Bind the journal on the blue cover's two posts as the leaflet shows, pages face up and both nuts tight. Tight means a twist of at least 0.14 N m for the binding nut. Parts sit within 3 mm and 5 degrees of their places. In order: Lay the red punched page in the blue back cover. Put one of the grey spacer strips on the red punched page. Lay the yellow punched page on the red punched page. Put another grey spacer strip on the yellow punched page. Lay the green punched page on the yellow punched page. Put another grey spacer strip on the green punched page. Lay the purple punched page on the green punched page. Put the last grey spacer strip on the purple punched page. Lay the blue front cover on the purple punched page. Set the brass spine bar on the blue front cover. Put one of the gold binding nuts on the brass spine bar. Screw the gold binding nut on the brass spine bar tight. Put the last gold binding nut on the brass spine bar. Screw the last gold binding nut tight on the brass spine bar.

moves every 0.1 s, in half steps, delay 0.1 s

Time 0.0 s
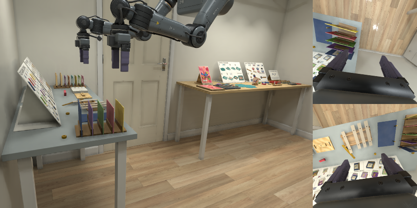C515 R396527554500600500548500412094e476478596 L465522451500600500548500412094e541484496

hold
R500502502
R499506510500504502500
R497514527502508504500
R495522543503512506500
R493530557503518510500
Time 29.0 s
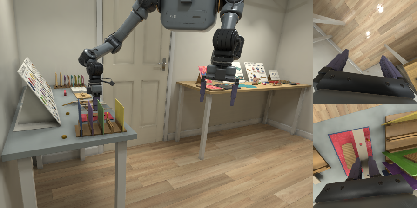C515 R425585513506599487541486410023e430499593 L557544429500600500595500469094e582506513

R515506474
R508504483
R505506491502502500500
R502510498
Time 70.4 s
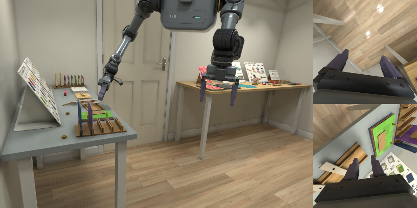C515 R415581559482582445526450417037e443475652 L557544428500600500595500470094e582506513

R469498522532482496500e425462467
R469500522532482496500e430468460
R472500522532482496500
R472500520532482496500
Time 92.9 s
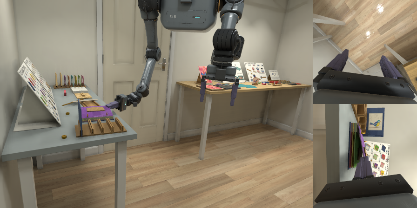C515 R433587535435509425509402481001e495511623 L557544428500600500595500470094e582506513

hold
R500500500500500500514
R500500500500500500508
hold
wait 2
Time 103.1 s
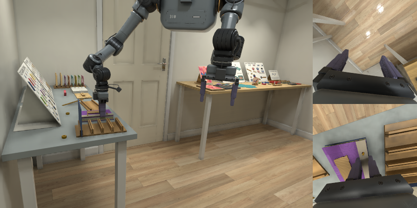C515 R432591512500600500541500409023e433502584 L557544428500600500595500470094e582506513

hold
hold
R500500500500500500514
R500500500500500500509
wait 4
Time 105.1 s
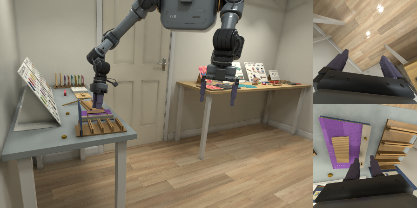C515 R425580508494595468572482433032e422490604 L557544428500600500595500470094e582506513

R474482489477474507500
R475480491475472507500
R479480493475472509500
R479480493477472509500
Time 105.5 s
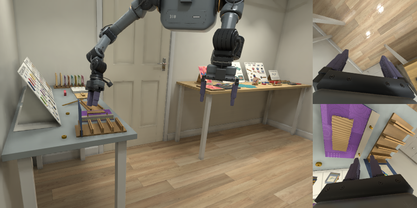C515 R419576506496587451585477453032e417483610 L557544428500600500595500470094e582505513

R481480490477472509500
R478480489477474509500
R481482490477474509500
R481482492477472509500
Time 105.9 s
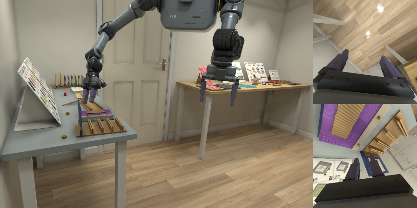C515 R414572504502577436594478476032e415478613 L557544428500600500595500470094e582506513

R483482492477472507500
R483482492477474507500
R485482492477474509500
R485484490477472509500
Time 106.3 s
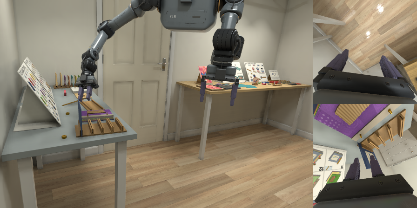C515 R411568502512565425598482500032e413476613 L557544428500600500595500470094e582506513

R484484486477472509500
R486482486477474509500
R488484487477474507500
R490488487477472507500
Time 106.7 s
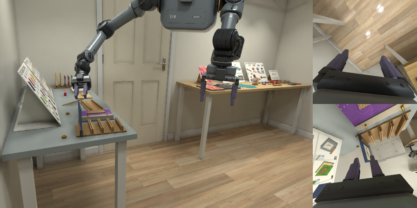C515 R407564500525552418597491523032e413477610 L557544428500600500595500470094e582506513

R492492485481476506500
R496494484485484506500
R500498488490490503500
R503502494
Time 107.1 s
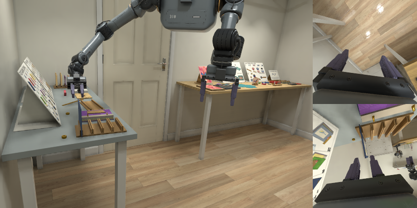C515 R406562496535543417592500539032e413480604 L557544428500600500595500470094e582506513

R501502496
hold
hold
hold
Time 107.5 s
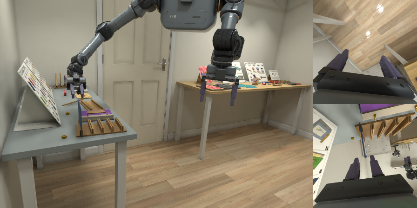C515 R406563496536542417592500540032e413480603 L557544428500600500595500470094e582506513

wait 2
R503504494
R508508483
R512514470
R516518464498500502500
R516518466
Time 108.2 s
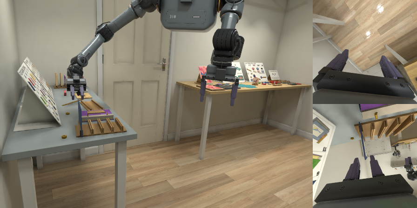C515 R408565491536542417592500540032e415484599 L557544428500600500595500470094e582506513

R513516474500500500500
R508510483
R505508491
R501504496
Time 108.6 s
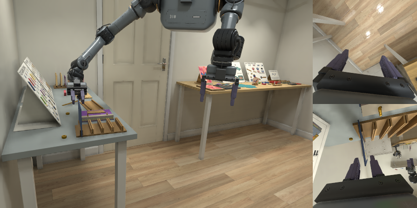C515 R411568486536542416592501540032e417486594 L557544428500600500595500470094e582506513

hold
hold
R500500502500500500468
hold
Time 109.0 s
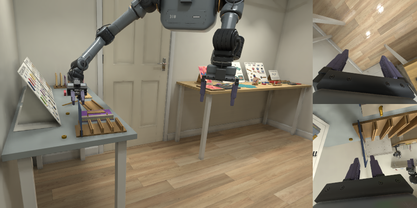C515 R411568486536542417592501540032e417486594 L557544428500600500595500470094e582506513

R500500500
hold
hold
hold
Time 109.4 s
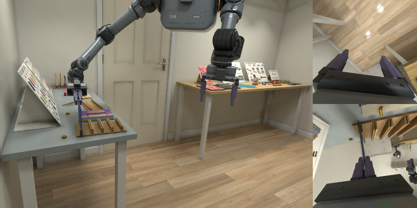C515 R411568486536542417592501540002e417486594 L557544428500600500595500470094e582506513

hold
R500496500
R500490500
R500482500
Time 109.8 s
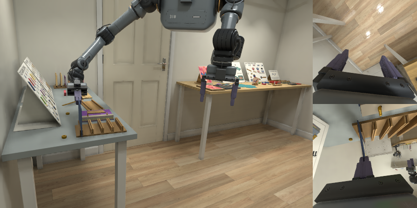C515 R411567486536542417592501540002e417486595 L557544428500600500595500470094e582506513

R500476500
R500480500
R500486500
hold
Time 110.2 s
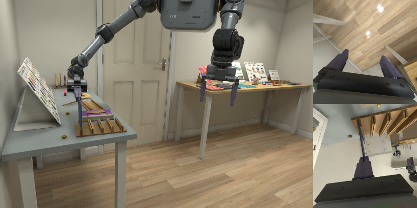C515 R411563486536542417592501540002e415484597 L557544428500600500595500470094e582506513

hold
hold
R500492502
R497482508
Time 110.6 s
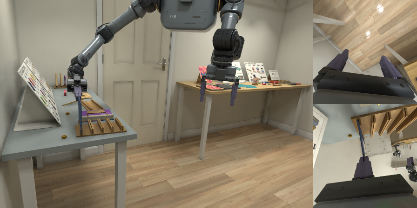C515 R411562486536542417592501540002e415483598 L557544428500600500595500470094e582506513

R485476528
R478472549500502498500
R475476558497506492500
R479484555494510485500
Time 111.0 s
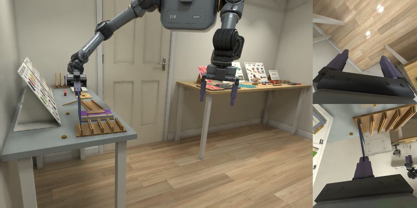C515 R407557495535541416593499538002e412478607 L557544429500600500595500469094e582505513

R487492542491516479500
R496498531489522475500
R501502526489524473500
R504504528488524471500
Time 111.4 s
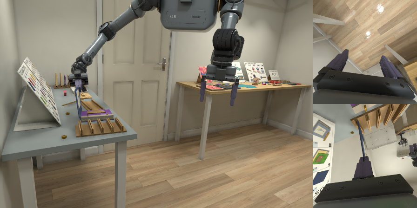C515 R405556503528529408596485524002e418481616 L557544428500600500595500470094e582506513

R505504526489524473500
R509506525491522473500
R513506525491522473500
R513504527489524473500e546528532
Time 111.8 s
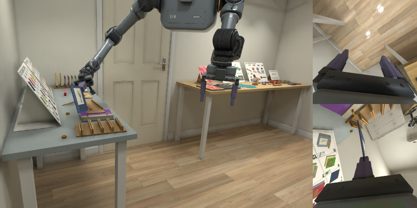C515 R407557509516517403594466510002e427488624 L557544428500600500595500470094e582505513

R517506526489524473500e552528532
R521508526489524473500
R523512525488524471500
R526514527488522471500
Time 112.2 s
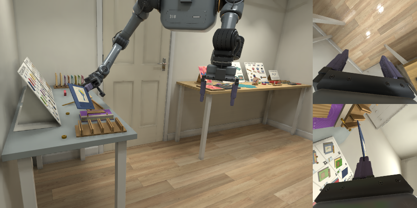C515 R412559515500506400585447496002e440495630 L557544428500600500595500470094e582505513

R526514527491522473500
R526514527491524473500
R523516525489524473500
R523518523489522473500
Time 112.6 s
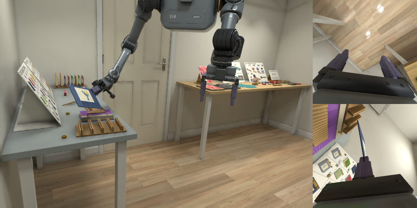C515 R418563521483500401570430488002e456501634 L557544429500600500595500470094e582505513

R525518523491522473500
R526518527491524473500
R526518527489524473500
R523520525489524473500
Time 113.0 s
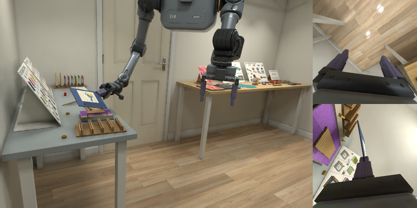C515 R423567526465498406551416483002e472505635 L557544429500600500595500470094e582505513

R519522526491524473500
R522522528491522473500
R521522526489522473500
R519524522489524473500
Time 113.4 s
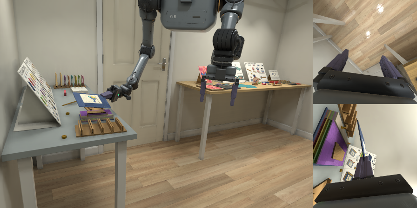C515 R428572532449500414530406483002e487506633 L557544429500600500595500470094e582505513

R517524522491524475500
R515524524491522475500
R513524521491518479500
R509520511494512487500
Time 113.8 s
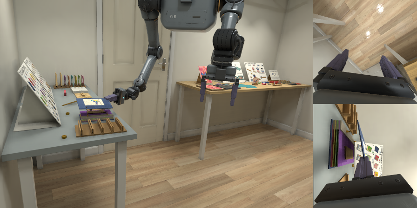C515 R432577537436504423509401487002e500507628 L557544429500600500595500470094e582505513

R504512503497506494500
R501506504500502498500
hold
hold
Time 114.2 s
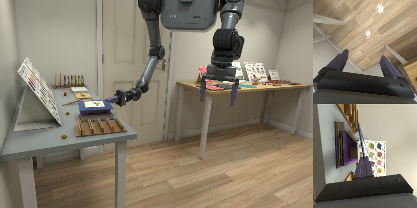C515 R432579537434506425506401488002e501507627 L557544428500600500595500470094e582505513

R500500498
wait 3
R502508502
R506514501500500498500
R506518501
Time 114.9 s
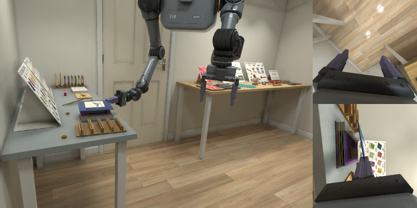C515 R433580538434506425506401487002e501508626 L557544428500600500595500470094e582505513

R502520500
R500518500
R500512500
R500506500
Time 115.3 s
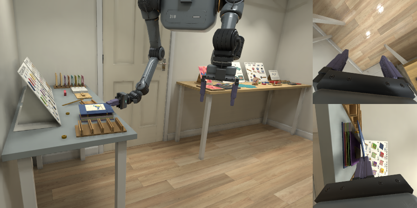C515 R433584538434506425505401488002e501509623 L557544428500600500595500470094e582505513

R502504500
R504504501
R504504503
hold
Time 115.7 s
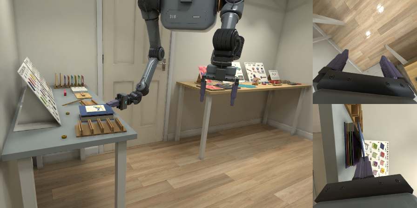C515 R434585538434506425505401488002e501509623 L557544428500600500595500470094e582505513

R500502500
R496504499
R494504499
R496504499
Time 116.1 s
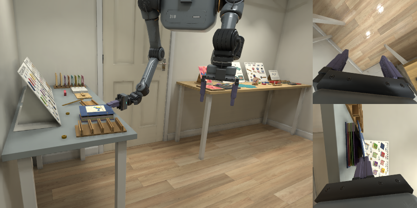C515 R433586538434506425505401488002e500510622 L557544428500600500595500470094e582505513

R498506498
R500504498
R500504498
hold
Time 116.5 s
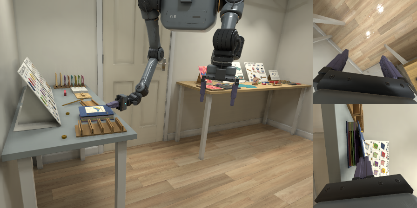C515 R433587538435506425505401488002e499510621 L557544429500600500595500470094e582505513

hold
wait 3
R500502500502500500514
R500502500502500500507
hold
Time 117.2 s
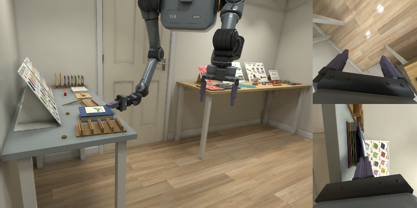C515 R433587538435506425505401488002e499510621 L557544428500600500595500470094e582505513

hold
hold
hold
R502498504
